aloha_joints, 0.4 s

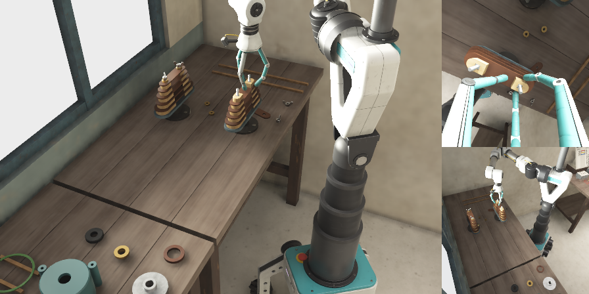R joints 75 114 -80 136 -91 82 -29, 220 -417 158, 0 -3 -100, -62 -78 2, 42, tips 0 -27 199, 24 14 199, -24 14 199. Torso joints 370. Base. Camera 546 1008 1051, -12 -77 -63, -98 17 -3
[1.311, 1.995, -1.395, 2.368, -1.582, 1.435, -0.512, 0.24, 0.000, -0.027, 0.199, 0.024, 0.014, 0.199, -0.024, 0.014, 0.199, 0.370, 0.000, 0.000, 0.000]

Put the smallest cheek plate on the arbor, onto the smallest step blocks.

[1.348, 2.010, -1.360, 2.360, -1.540, 1.486, -0.531, 0.24, 0.000, -0.027, 0.199, 0.024, 0.014, 0.199, -0.023, 0.014, 0.199, 0.370, 0.000, 0.000, 0.000]
